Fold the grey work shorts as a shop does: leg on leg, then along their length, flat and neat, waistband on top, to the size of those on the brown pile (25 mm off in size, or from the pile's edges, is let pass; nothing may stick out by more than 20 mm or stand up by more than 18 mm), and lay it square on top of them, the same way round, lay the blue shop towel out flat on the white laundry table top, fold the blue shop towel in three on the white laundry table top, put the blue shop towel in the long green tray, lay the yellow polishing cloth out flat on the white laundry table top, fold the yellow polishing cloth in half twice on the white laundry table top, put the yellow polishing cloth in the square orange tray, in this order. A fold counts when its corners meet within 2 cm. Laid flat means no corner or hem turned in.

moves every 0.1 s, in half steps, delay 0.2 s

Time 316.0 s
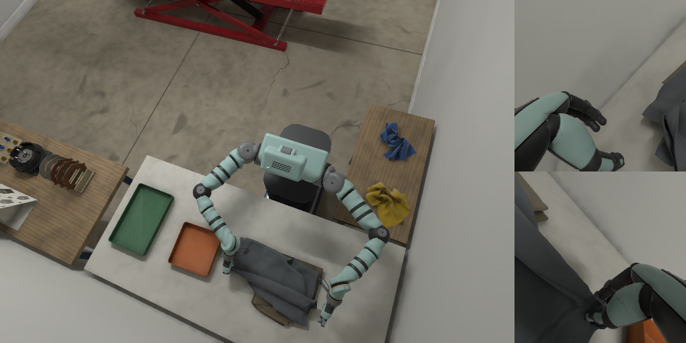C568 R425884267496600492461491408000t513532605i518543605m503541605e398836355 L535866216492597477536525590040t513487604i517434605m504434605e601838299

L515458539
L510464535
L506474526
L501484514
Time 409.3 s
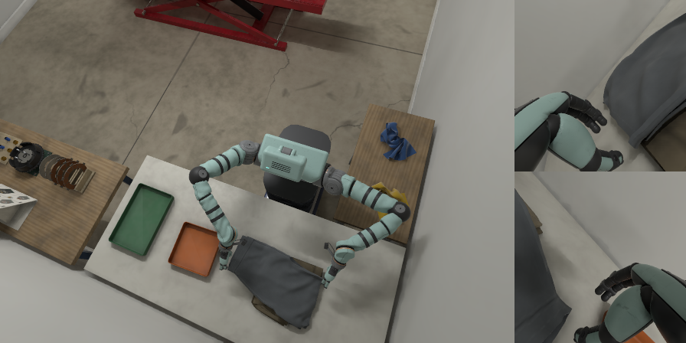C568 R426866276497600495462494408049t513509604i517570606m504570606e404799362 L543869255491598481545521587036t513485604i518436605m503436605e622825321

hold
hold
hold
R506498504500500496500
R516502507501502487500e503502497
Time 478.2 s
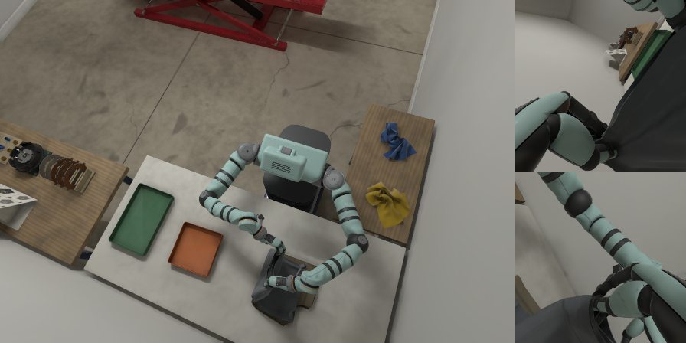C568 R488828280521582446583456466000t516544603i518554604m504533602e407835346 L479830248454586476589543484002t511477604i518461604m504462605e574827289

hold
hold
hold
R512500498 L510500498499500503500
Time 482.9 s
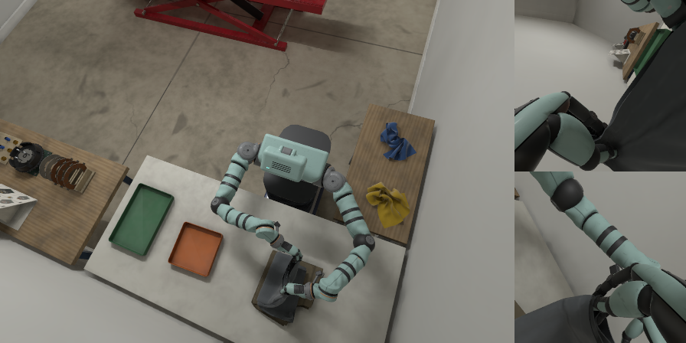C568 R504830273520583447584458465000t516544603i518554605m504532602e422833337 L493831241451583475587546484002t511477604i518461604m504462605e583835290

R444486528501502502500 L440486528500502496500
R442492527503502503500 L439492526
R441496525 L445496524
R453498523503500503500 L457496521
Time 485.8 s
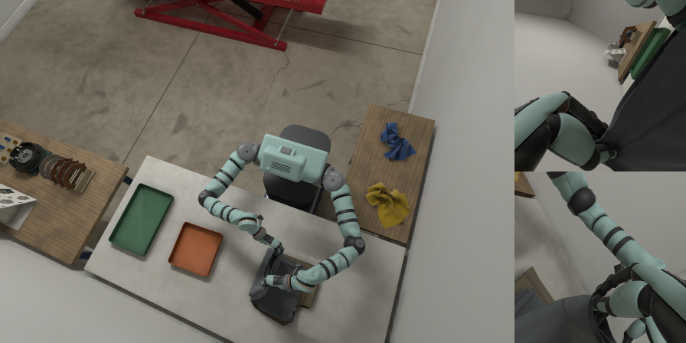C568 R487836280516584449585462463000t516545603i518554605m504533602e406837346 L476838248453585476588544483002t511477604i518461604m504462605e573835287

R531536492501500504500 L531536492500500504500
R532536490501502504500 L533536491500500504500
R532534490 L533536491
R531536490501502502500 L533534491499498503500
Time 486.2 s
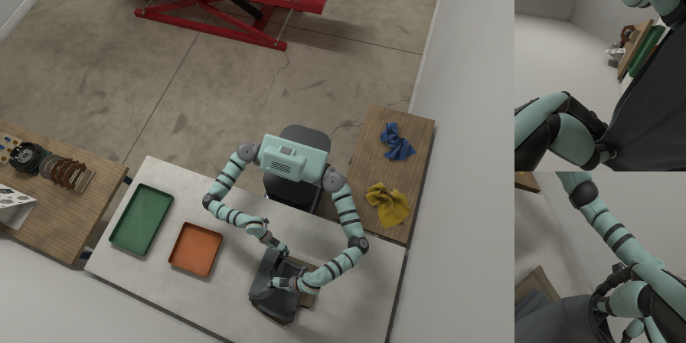C568 R492845278514585449585464462000t516545603i518555605m504533602e410841343 L482847246451583475587546483002t511477604i518461604m504462605e579842289

R529536493503502503500 L533532491
R532534494501502504500 L533530491499500503500
R534534493501502504500 L534532489497500503500
R536534493 L534532487
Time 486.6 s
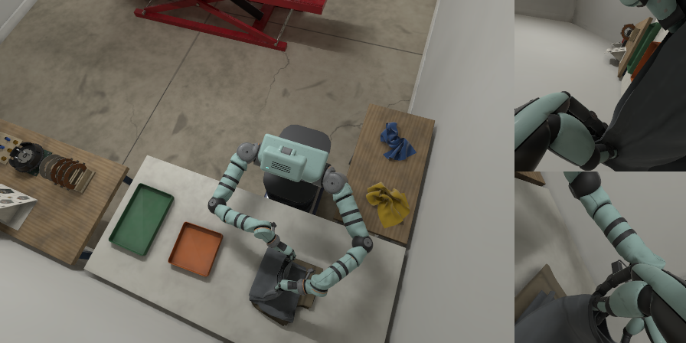C568 R500854275511586451585466460000t516545603i518555605m504533602e416845340 L489855243449582475586548484002t511477604i518461604m504462605e585848291

R529524493501502502500 L526524490e508512505
R519514495 L517514495
R508504499 L508504499498498501500
R501498504500500500500 L501498502
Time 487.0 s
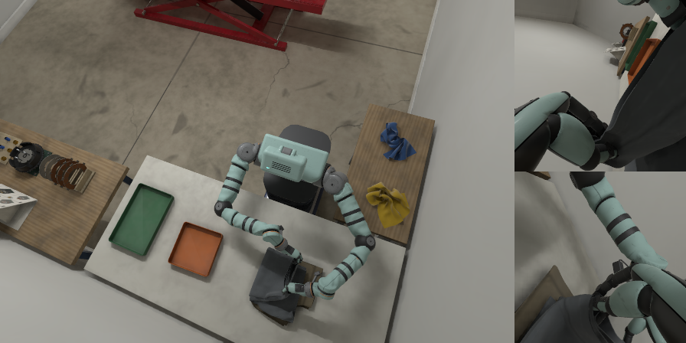C568 R507861272509587452586469459000t516545603i518555605m504533602e423848337 L496863240448581474585550483002t511477604i518461604m504462605e589852293

L499496503500500500500
L499496503
hold
hold
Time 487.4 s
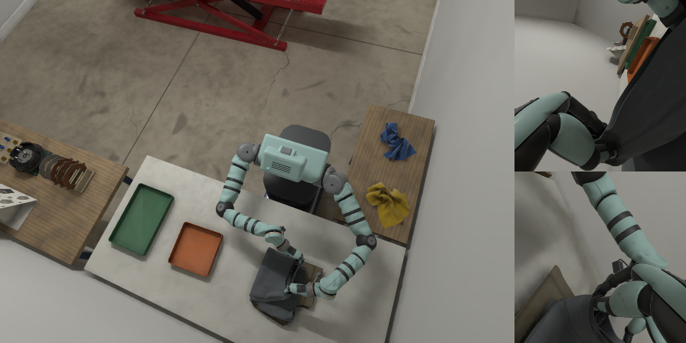C568 R508862272508587452586469459000t516545603i519555605m504533602e424849336 L498864240448581473585550484002t511477604i518461604m504462605e590853293

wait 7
R505498502 L504500500
R513502499501500502500 L510504498
R518506497 L517508495499502503500
R523510498501502502500 L521512494
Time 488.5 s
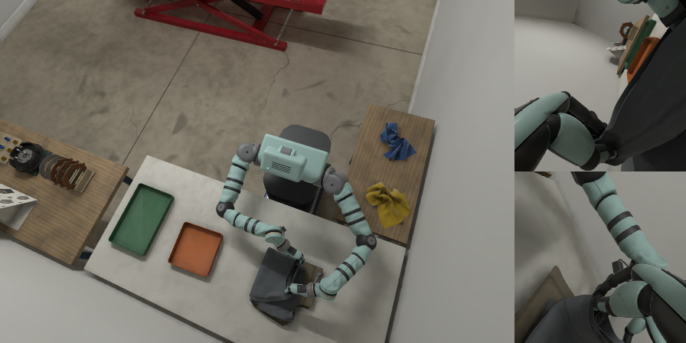C568 R509863271508587452586469458000t516545603i519555605m504533602e425849336 L498864239448581473585550484002t511477604i518461604m504462605e590853294

R525512497501502504500 L522512496501500502500
R525512499 L523514498501500502500i496522486
R523512499501502502500 L522514496499500503500
R523514498 L522514496499500503500
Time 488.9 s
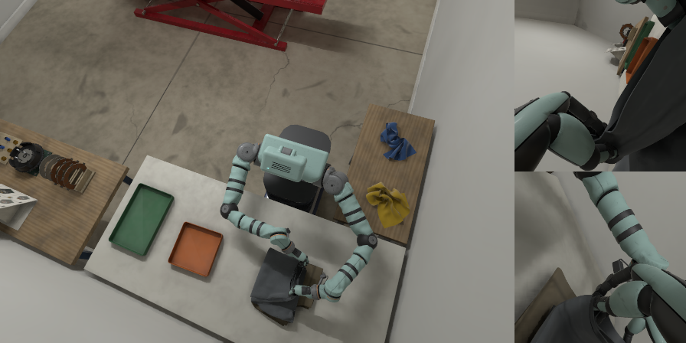C568 R514866270505588453586472457000t516545603i519555605m504533602e430849334 L503868238446580474584551483002t511477604i518461604m504462605e592856295

R522514496501502502500 L521514494
R521514494501502504500 L523514493499502503500
R523514493 L523514493
R525512492501500502500 L523514493e493522503
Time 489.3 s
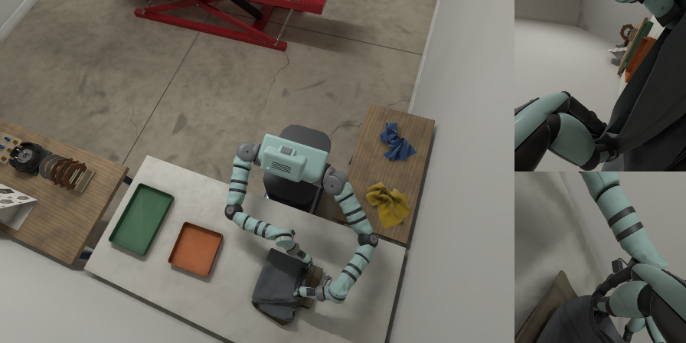C568 R519870268503589454586474456000t516545603i519555605m504533602e435850333 L508871236445579474583553483002t511477604i518461604m504462605e594858296

R523512493501502502500 L521516494
R522512496501502502500 L519514493501500502500
R516510498 L516508496
R511506500 L513504499e489512500
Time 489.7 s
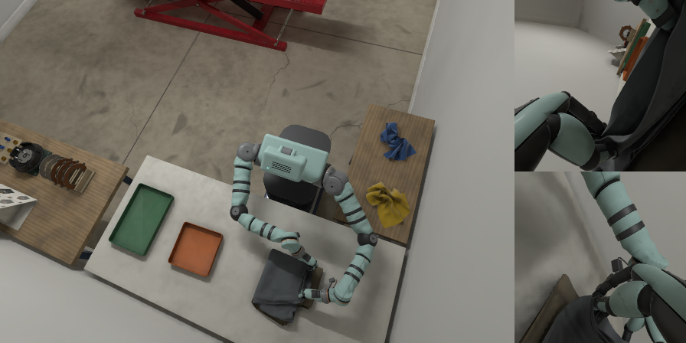C568 R524874265501589455586476455000t516545603i519555605m504533602e442850332 L513876234444579474583553482002t511477604i518461604m504462605e594862298

R501496502t502528482 L493492505e492500495
hold
R500496504
hold
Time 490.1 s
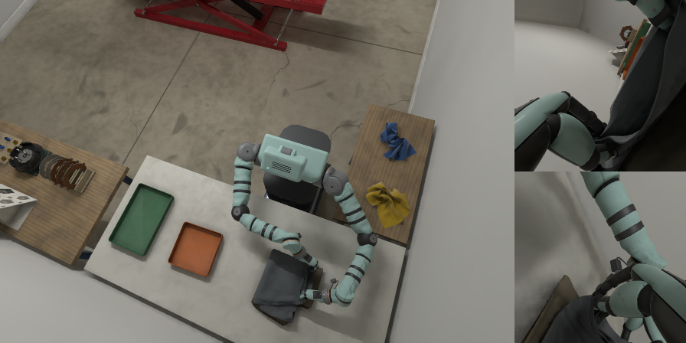C568 R525874265501589455586477455000t515545603i519555605m504533602e443851332 L514876233443578474582554482002t511477604i518461604m504462605e594864298

hold
hold
hold
hold
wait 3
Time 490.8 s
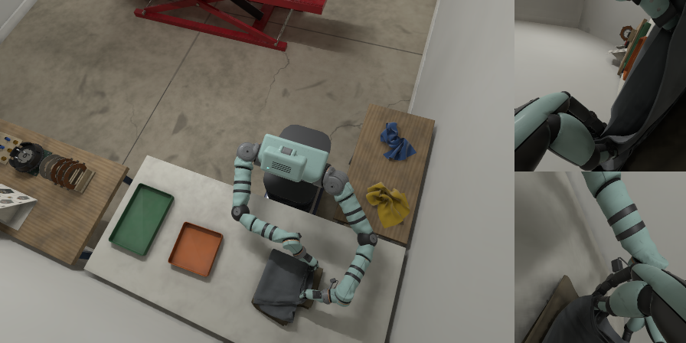C568 R525874265501589455586476455000t515546603i519556605m504533602e444851332 L514876234443578474582554483002t511477604i518461604m504462605e594863298

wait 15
Ri498478491
hold
hold
hold
hold
hold
hold
hold
hold
hold
hold
hold
hold
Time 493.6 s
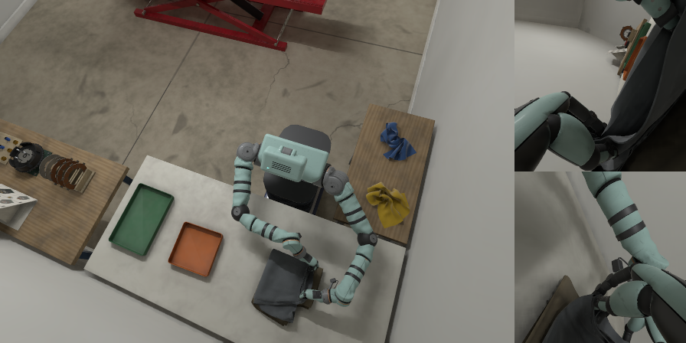C568 R525874265501589455586477455000t515546603i519556605m504533602e443851332 L514876234443578474582554483002t511477604i518461604m504462605e594863298

hold
hold
hold
hold
hold
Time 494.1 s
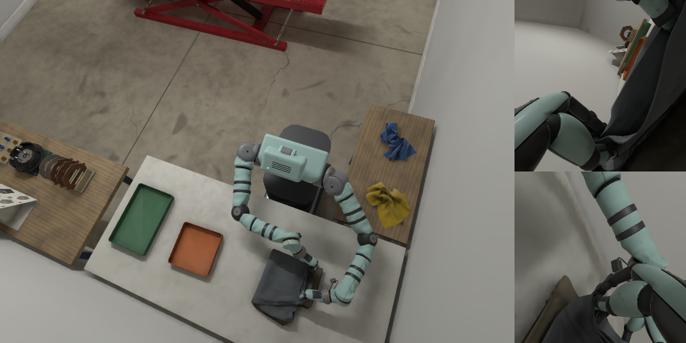C568 R525874265501589455586477455000t515546603i519556605m504533602e444851332 L514876234443578474582554483002t511477604i518461604m504462605e594863298

hold
hold
hold
hold
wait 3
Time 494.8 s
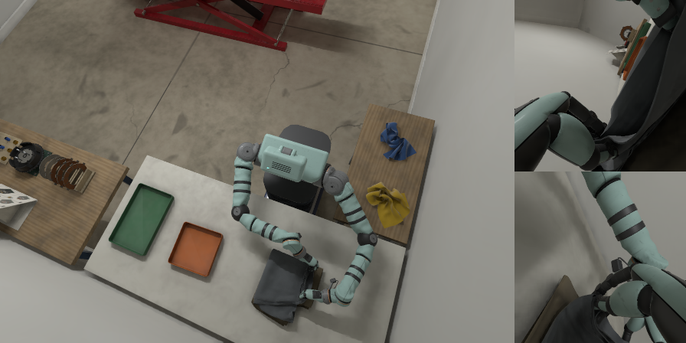C568 R525874265501589455586476455000t515546602i519556605m504533602e444851332 L514876234443578474582554483002t511477604i518461604m504462605e594863298

hold
hold
hold
hold
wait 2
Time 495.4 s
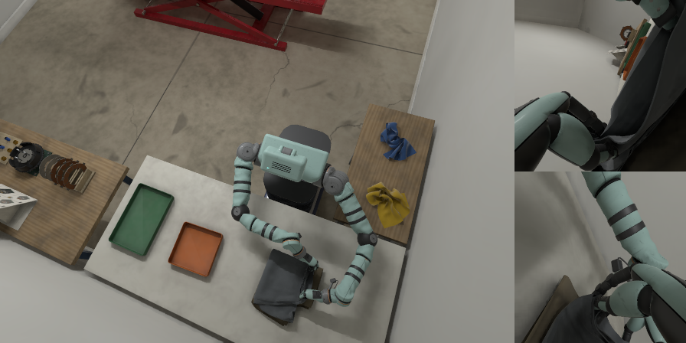C568 R525874265501589455586476455000t515546602i520556605m504533603e444851332 L514876234443578474582554483002t511477604i518461604m504462605e594863298

hold
hold
hold
hold
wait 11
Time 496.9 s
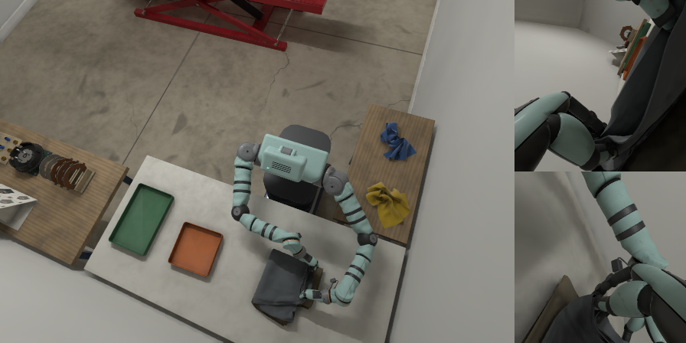C568 R525874265501589455586476455000t515546602i520556605m504533603e443851332 L514876234443578474582554483002t511477604i518461604m504462605e594863298

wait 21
Rt503525484i497479492m501494496 Lt505466485i496521487m501510493
R499496503t501512493i497486495m500503500 L501496502t503477492i499508495m500499497e489510498
Rt499489501i498495499m500514502 L504494500t502498499i500486501m500484500
R503496501t498477502i499501500m499518503 L506494500t501511500i500478501m500475500
R504494500t498476502m500523503 L506494500t500514501i497476500m500477500e490508497
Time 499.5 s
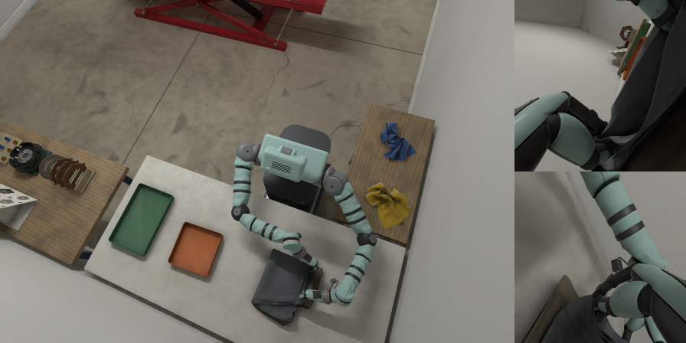C568 R525874265501589455586476455000t515546602i518556605m504534602e444851332 L515876233443578474582554483003t512475604i521460605m503459605e594864298

R507494502t496476501m500520502 L508494499t500513501i498482500
R507496502t498490500m500509500 L510496498t500505500i498492500m500495500
R508494499t500498500m500501500 L512494498t500501500i499498500
R509494501 L512494498t500499500i500501500
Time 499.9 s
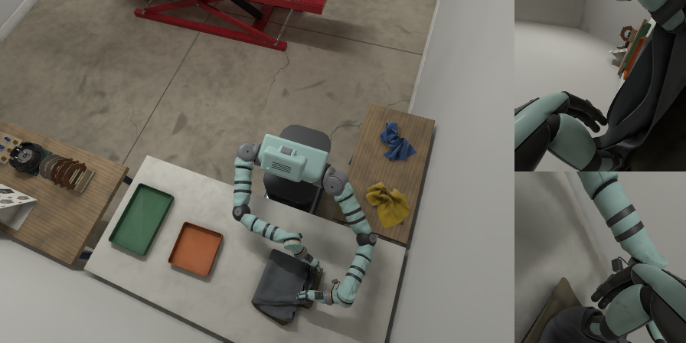C568 R526874265501590455586476455024t513521604i517556605m504558605e445850331 L516876232443578474582554482041t513488605i518434605m503434605e594865298

R509494501499500498500t500502500 L512494498499498498500i500501500
R511494500499500496500 L514496497500498496500
R513492501498498494500 L516496496500496496500
R517492500495496493500 L519496495500496496500
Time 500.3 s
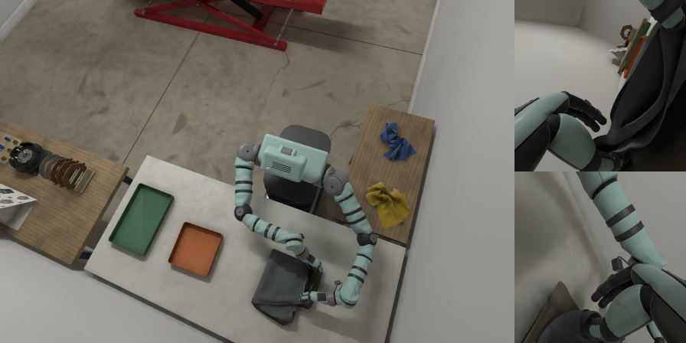C568 R528873264502589455586476455023t513522604i517557605m504557605e447850331 L520875231444579474583553483041t513487604i518434605m503434605e594864298

R518494497495498493500 L524496495500496496500
R519494495495498493500 L524496495499496496500
R522492496495498493500 L521498494499496496500
R520490496495498493500 L521496494500494496500
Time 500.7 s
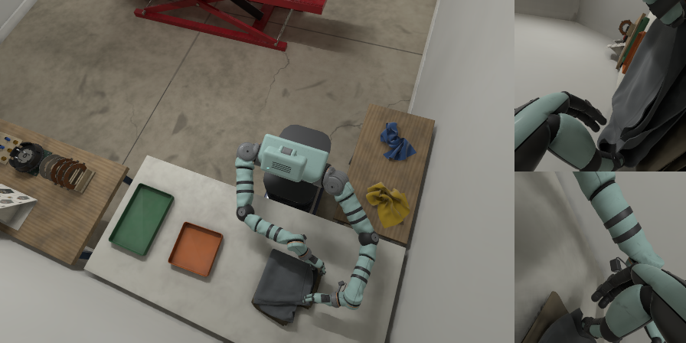C568 R533873263507588453585471457023t512522604i517557605m504557605e450851331 L524875229448581473585551486040t513487604i518434605m503434605e596862298

R519490499495498493500 L523492493503492497500
R519488499495498493500 L525490492505492496500
R519486499495500491500 L528488494504490494500
R522484500495500491500 L526484494502490495500
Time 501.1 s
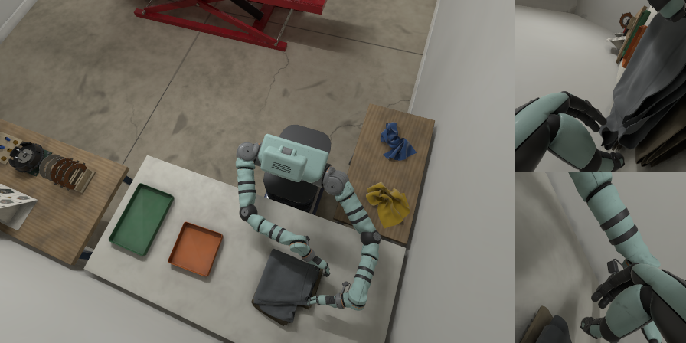C568 R538871261512586450585465460023t512522604i517557605m504557605e453851331 L530875227451582471587548491040t513487604i518434605m503434605e598861299

R520484501495500493500 L524480495503490497500
R513486501495500493500 L518484497503492497500
R507490502 L512488498501496497500
R503494501 L504492500502498499500
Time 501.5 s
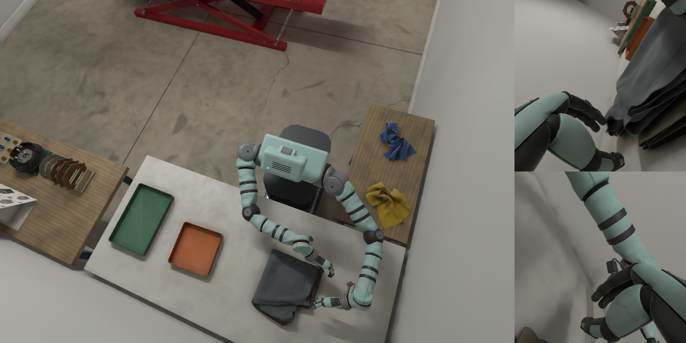C568 R542869260517583447582459461023t512522604i517557605m504557605e457852331 L536872225456585470589546498040t513487604i518434605m503434605e600858300

hold
hold
hold
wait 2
R498496505 L499496503
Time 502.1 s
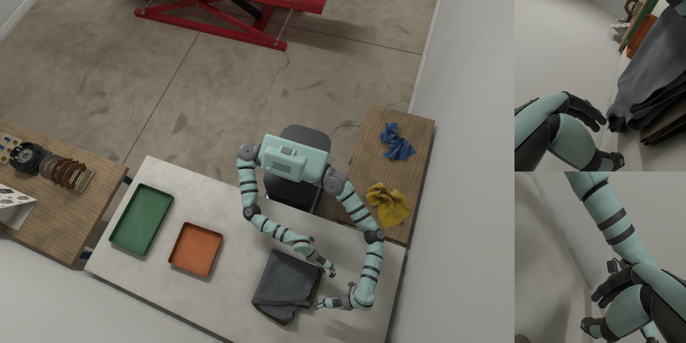C568 R543868260518583447582458461023t512522604i517557605m504557605e458852332 L537872224457585470589545500040t513487604i518434605m503434605e601857300

hold
R497496503
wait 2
R494474517502502499500t500496500i500504500m500503500
R488452535506504498500t500491500i500509500m500508500
R478442547507506497500
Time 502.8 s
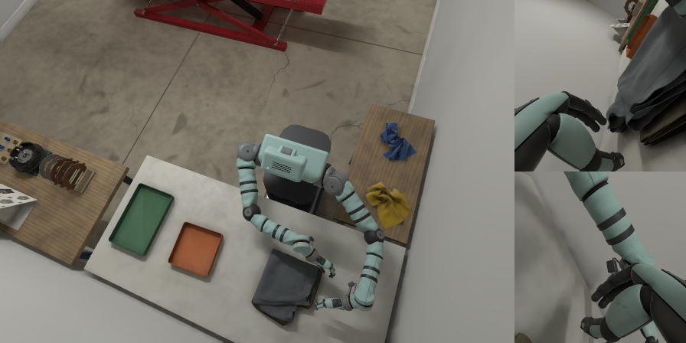C568 R543867260518583447582458461023t512522604i517557605m504557605e457852332 L537872224457585470589545500040t513487604i518434605m503434605e601857300

R465440552510510498500
R454456552513510499500
R444476550513508499500
R433488550511506500500
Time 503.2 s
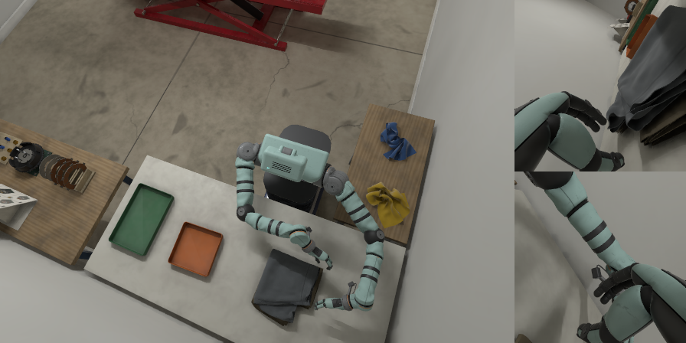C568 R537856270516586451579459454039t512514604i517565605m503565605e450848331 L537872224457585470589545500040t513487604i518434605m503434605e601857300

R425490551511506500500
R419492551511506500500
R413494551511508500500
R407494549511508500500
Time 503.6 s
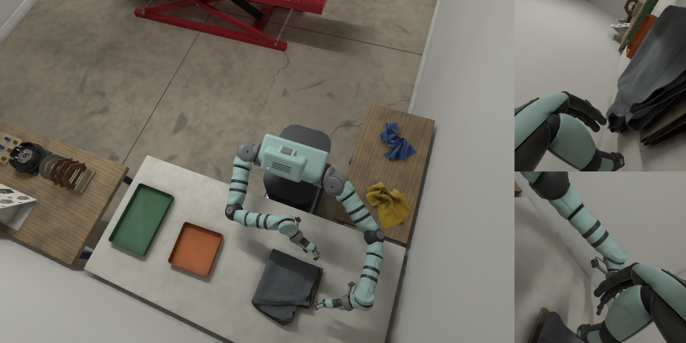C568 R522853281515589457576462447040t512513604i517566605m503565605e436848333 L537872224457585471589545500040t513487604i518434605m503434605e601857300

R404494546511506500500
R407500543511506500500
R410502539511508500500
R412504539509508501500
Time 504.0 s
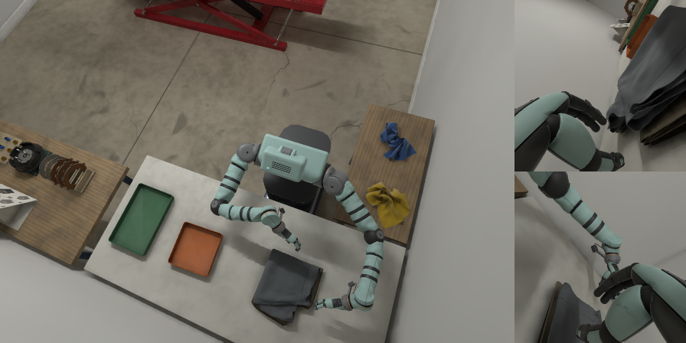C568 R502853292513592462572465440040t512513604i517566605m503565605e417848339 L537872224457585470589545500040t513487604i518434605m503434605e601857300

R414504538506506500500
R414512538506506498500
R413520536507506497500
R414528533507506497500
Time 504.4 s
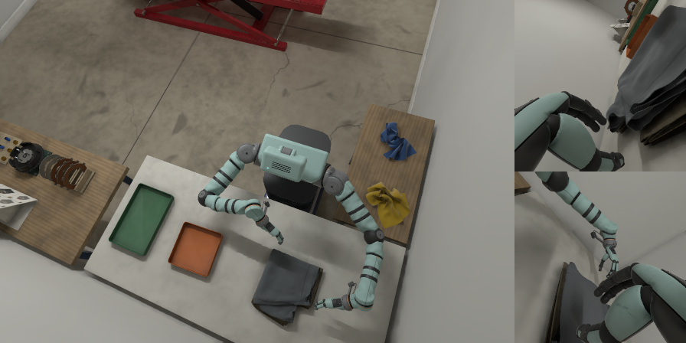C568 R483854300512593466568467435040t512513604i517566605m503565605e401849351 L537872224457585470589545500040t513487604i518434605m503434605e601857300

R415536529506506498500
R416540526506506498500
R418540526506506500500
R434534519504504500500
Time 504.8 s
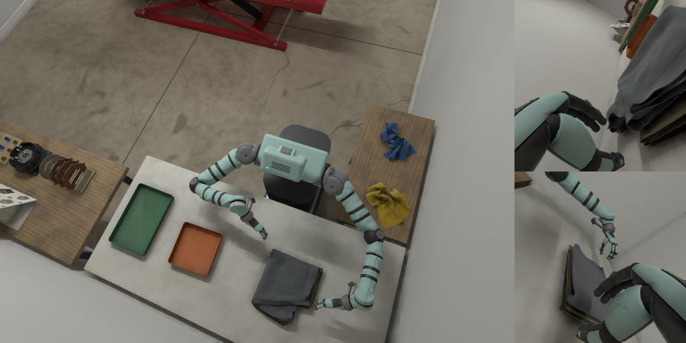C568 R464862307513594469564468431040t512513604i517566605m503565605e387853370 L537872224457585470589545500040t513487604i518434605m503434605e601857300

R456526513504504499500
R477514507502502499500
hold
hold
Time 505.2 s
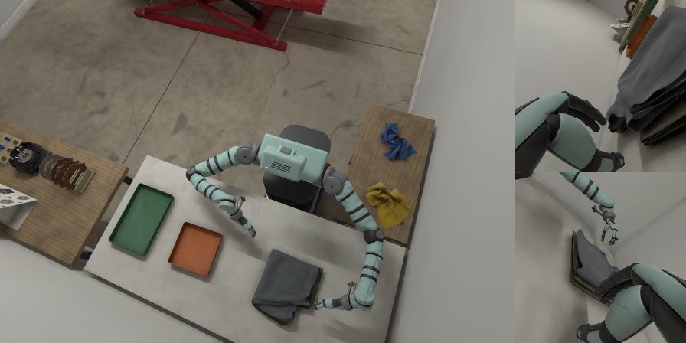C568 R452869311513595471562469428040t512513604i517566605m503565605e380855386 L537872224457585470589545500040t513487604i518434605m503434605e601857300

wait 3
R501498502
R502498499
hold
hold
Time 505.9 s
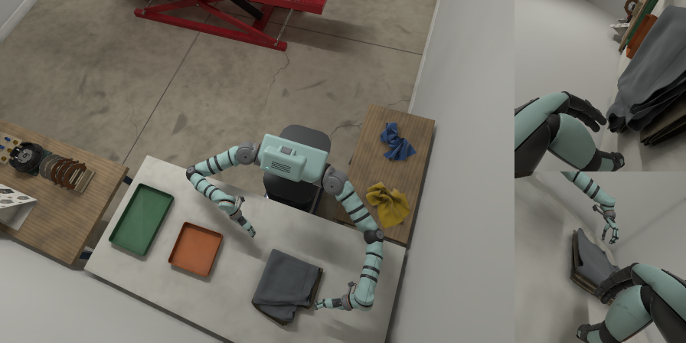C568 R451869311513595471562470428040t512513604i517566605m503565605e380855387 L537872224457585470589545500040t513487604i518434605m503434605e601857300

hold
L498492507503494497500t500506500i500494500m500495500
L496490512507486495500t500511500i500489500m500489500
L494488517509480495500t500516500i500485500m500484500e521478509
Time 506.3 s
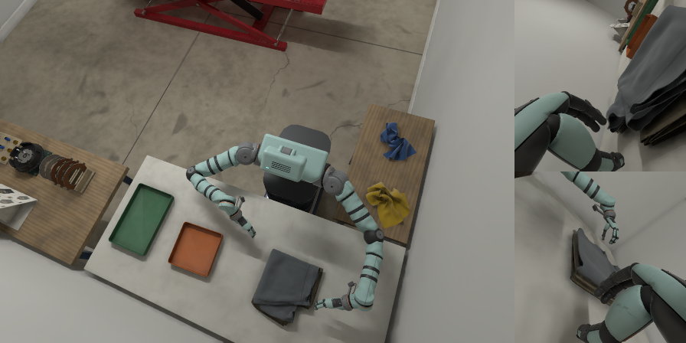C568 R452869311513595471562470428040t512513604i517566605m503565605e380855386 L537872224458586471589545501041t513487604i518434605m503434605e601857300

L491490521510478494500t500517499i500484499m500483500
L489490521512476493500t500514499i500488499m500487500
L487492522514476492500i500493499
L488492524514476492500
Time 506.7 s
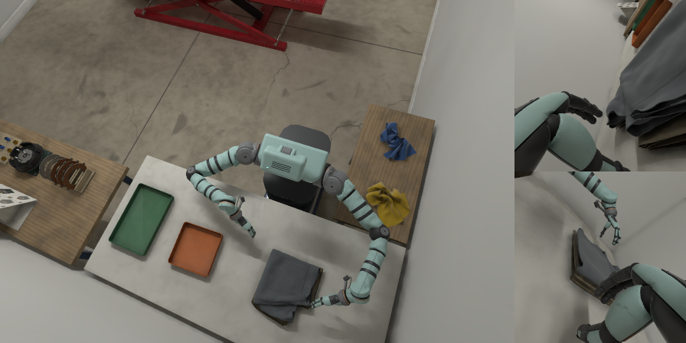C568 R452869311513595471562470428040t512513604i517566605m503565605e380855387 L535870228467590471590539518077t513506604i518415605m503415606e606852302

L490492523514474492500
L490492523512474493500
L490494523512476493500
L488496524514476492500
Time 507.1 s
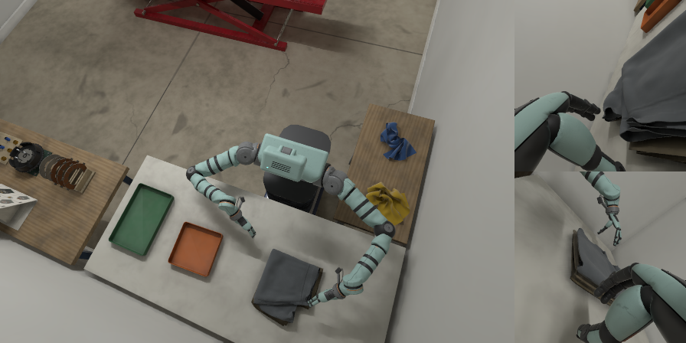C568 R452869311513595471562470428040t512513604i517566605m503565605e380855386 L533869233478594476586531540080t513511603i518411604m503411606e610844305

L487500527514474492500
L486500529512474493500
L484500530513474495500
L484502530513474495500
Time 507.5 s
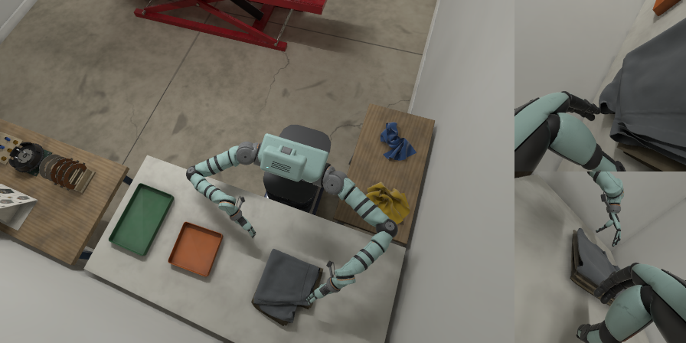C568 R452869311513595471562470428040t512513604i517566605m503565605e380855386 L530869238488598482578521559080t513511603i518411604m503411606e610838305

L484506530512474493500
L482506526512474493500
L485508521513474495500
L487510516513474495500
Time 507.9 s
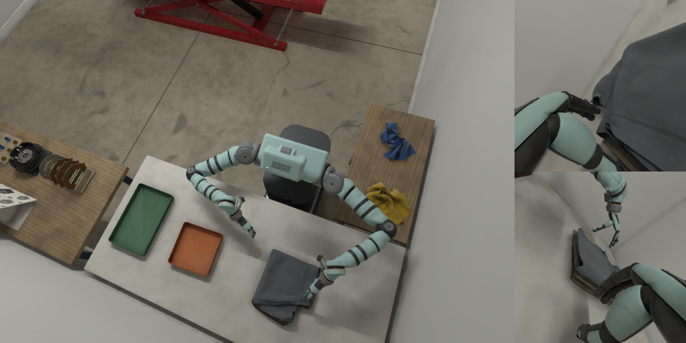C568 R452869311513595471562470428040t512513604i517566605m503565605e380855386 L527871245495599489565511575080t513511603i518411604m503411606e609835304

L488508513512476493500
L491510510507484495500
L492514507
L495518504
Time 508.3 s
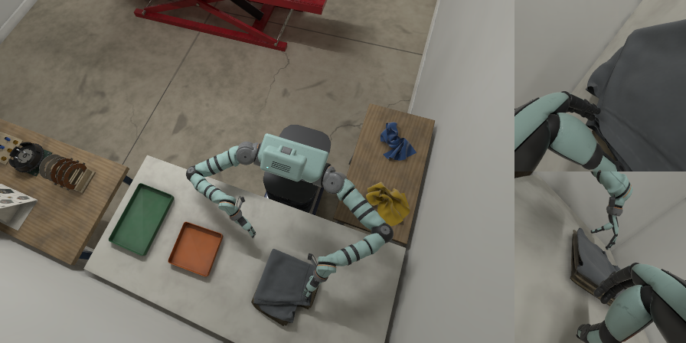C568 R451869311513595471562470428040t512513604i517566605m503565605e380855386 L524873248501600498550501586080t513511603i518411604m503411606e604835300

L497520503500500500500
L497522503
L499524503
L500518500
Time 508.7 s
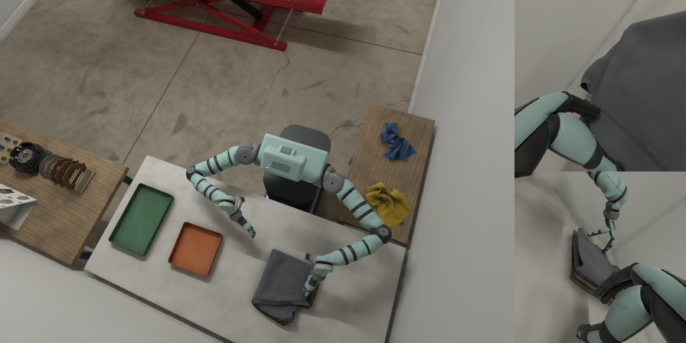C568 R452869311513595471562470428040t512513604i517566605m503565605e380855386 L523878248501600498549501587080t513511603i518411604m503411606e603837299

L501512502
L501506502
hold
hold
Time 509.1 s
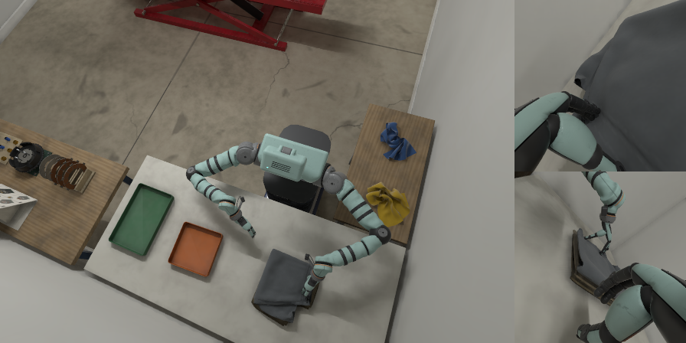C568 R451869311513595471562470428040t512513604i517566605m503565605e380855386 L522882248501600498549501587080t513511603i518411604m503410605e603839299

L503498501
L504498500
L506498500i500499500
L508498499t500499501
L508498499
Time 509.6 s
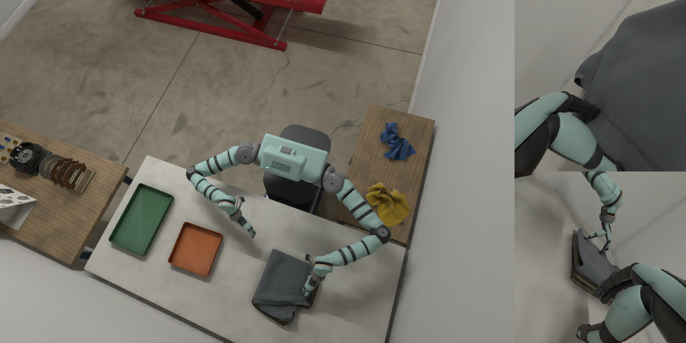C568 R451869311513595471562470428040t512513604i517566605m503565605e380855386 L523883248501600498549501587080t513511603i518411604m503410605e603839299

L508500499t500499500
L510500498m500500499
L510498498
L507498497t498500500
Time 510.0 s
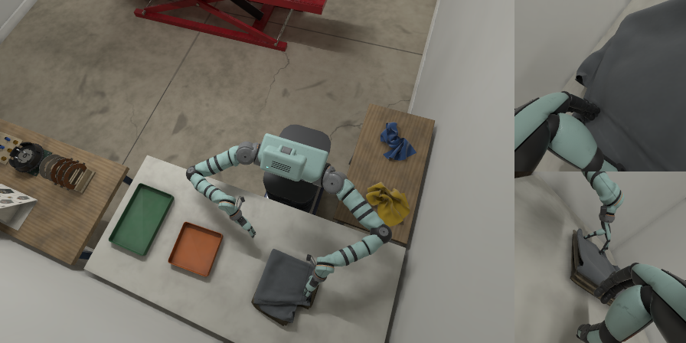C568 R451869311513595471562470428040t512513604i517566605m503565605e380855386 L524883248501600498549501587080t514510603i518410604m504410605e604839300

L506500498i500501500
hold
Lt498499500m500500501
hold
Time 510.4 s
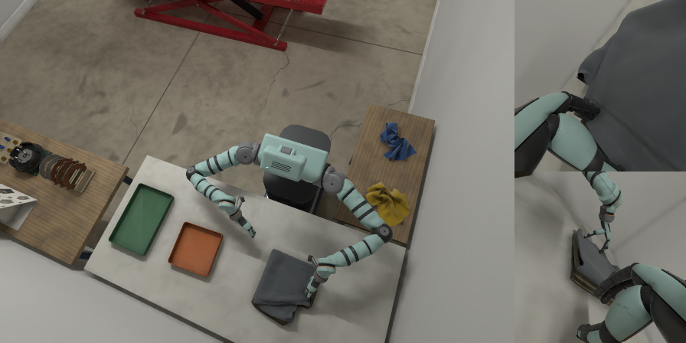C568 R451869311513595471562470428040t512513604i517566605m503565605e380855386 L526883247501600498549501587080t513511603i518411604m504410604e605839301

Lm499501501
hold
L501498502
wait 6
Lt500499500
hold
Lt500498500
Lm499501500
Lt500498500
Lt500497500
Lt501497501
Lt501497501
hold
hold
hold
Lt500499500
